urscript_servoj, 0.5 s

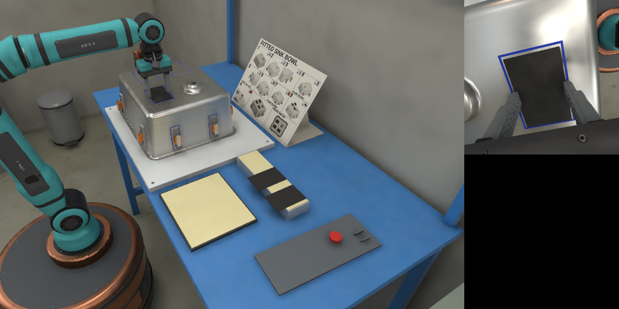R joints 16 -16 105 0 92 -92, 467 -119 189, 0 0 -100, -97 25 0, 60. Base. Camera -126 -1105 794, 55 56 -63, 71 -70 0
servoj([0.2856, -0.2876, 1.8305, -0.0002, 1.5973, -1.6052])
rq_move(115)
set_base([0.000, 0.000, 0.0000])

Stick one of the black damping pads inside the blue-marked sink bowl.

servoj([0.2848, -0.2870, 1.8413, -0.0003, 1.5878, -1.6044])
rq_move(136)
set_base([0.000, 0.000, -0.0006])
